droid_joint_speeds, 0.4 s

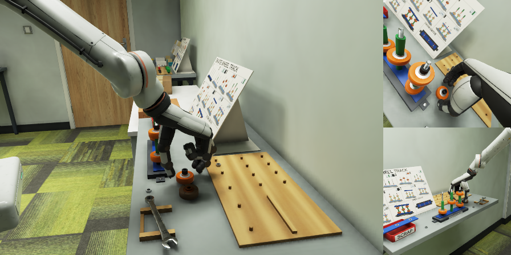R joints 30 13 115 34 31 -72, 590 -210 842, -3 1 -100, 100 1 -3, 56, tips 21 27 176, 33 105 178, 9 105 177, -14 57 94, -31 55 84. Torso joints 406. Base. Camera 313 -785 1192, 43 83 -35, 88 -47 -2

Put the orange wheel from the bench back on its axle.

[0.00, 0.07, 0.04, 0.18, -0.09, -0.15, 0.59, 0.000, 0.000, 0.000, 0.000, 0.000, 0.000, 0.000, 0.000, 0.000, 0.000, 0.000, 0.000, 0.000, 0.000, 0.000, 0.000, 0.000, 0.000, 0.000]
